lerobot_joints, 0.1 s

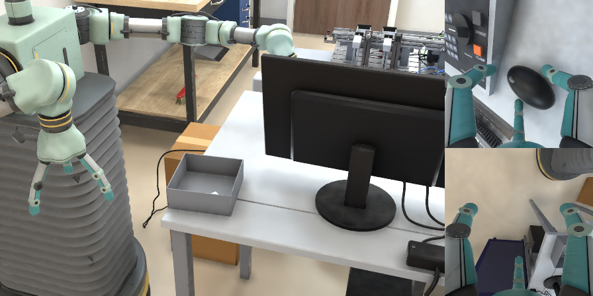R joints 117 73 -96 108 -125 133 103, 399 -421 988, 0 1 -100, 42 91 1, 142, tips 0 -82 147, 71 41 147, -71 41 147. L joints 83 29 -75 42 -122 73 -143, 772 311 855, 50 -13 -86, -63 -74 -26, 85, tips 0 51 147, 44 -25 147, -44 -25 147. Torso joints 262. Camera 962 -1150 1622, -26 81 -53, 95 31 -1
{"right_j1.pos": 116.7, "right_j2.pos": 73.0, "right_j3.pos": -96.5, "right_j4.pos": 108.2, "right_j5.pos": -125.2, "right_j6.pos": 132.9, "right_j7.pos": 102.5, "right_grip.pos": 100, "right_thumb_x.pos": 0.0, "right_thumb_y.pos": -81.8, "right_thumb_z.pos": 146.7, "right_index_x.pos": 70.7, "right_index_y.pos": 40.8, "right_index_z.pos": 146.7, "right_middle_x.pos": -70.7, "right_middle_y.pos": 40.8, "right_middle_z.pos": 146.7, "left_j1.pos": 82.7, "left_j2.pos": 29.3, "left_j3.pos": -74.7, "left_j4.pos": 42.2, "left_j5.pos": -121.5, "left_j6.pos": 72.6, "left_j7.pos": -142.9, "left_grip.pos": 60, "left_thumb_x.pos": 0.0, "left_thumb_y.pos": 50.9, "left_thumb_z.pos": 146.8, "left_index_x.pos": 44.1, "left_index_y.pos": -25.3, "left_index_z.pos": 146.7, "left_middle_x.pos": -43.6, "left_middle_y.pos": -25.2, "left_middle_z.pos": 146.6, "t1.pos": 262.1}

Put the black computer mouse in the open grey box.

{"right_j1.pos": 116.7, "right_j2.pos": 73.0, "right_j3.pos": -96.5, "right_j4.pos": 108.2, "right_j5.pos": -125.2, "right_j6.pos": 132.9, "right_j7.pos": 102.5, "right_grip.pos": 100, "right_thumb_x.pos": 0.0, "right_thumb_y.pos": -81.8, "right_thumb_z.pos": 146.7, "right_index_x.pos": 70.7, "right_index_y.pos": 40.8, "right_index_z.pos": 146.8, "right_middle_x.pos": -70.7, "right_middle_y.pos": 40.8, "right_middle_z.pos": 146.8, "left_j1.pos": 82.7, "left_j2.pos": 29.3, "left_j3.pos": -74.7, "left_j4.pos": 42.3, "left_j5.pos": -121.5, "left_j6.pos": 72.6, "left_j7.pos": -142.8, "left_grip.pos": 53, "left_thumb_x.pos": 0.0, "left_thumb_y.pos": 43.9, "left_thumb_z.pos": 146.8, "left_index_x.pos": 37.1, "left_index_y.pos": -21.3, "left_index_z.pos": 146.7, "left_middle_x.pos": -36.6, "left_middle_y.pos": -21.2, "left_middle_z.pos": 146.5, "t1.pos": 262.1}
